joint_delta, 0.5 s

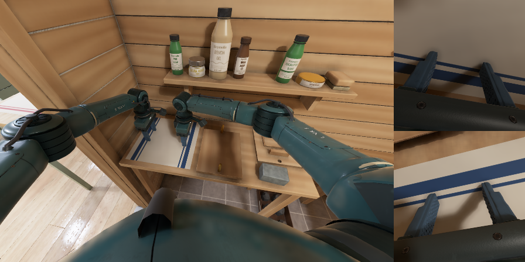R joints 72 13 -85 64 73 -83 -16, 541 -56 16, 0 0 -100, -92 38 0, 61. L joints 80 8 -100 40 -88 75 -79, 608 110 17, 0 0 -100, -92 38 0, 60. Torso joints 305. Base. Head -12 46. Camera 108 -17 514, 68 -15 -72, -21 -98 0

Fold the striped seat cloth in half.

R494496499491496506496500 L491493499483499494492500 B500500500
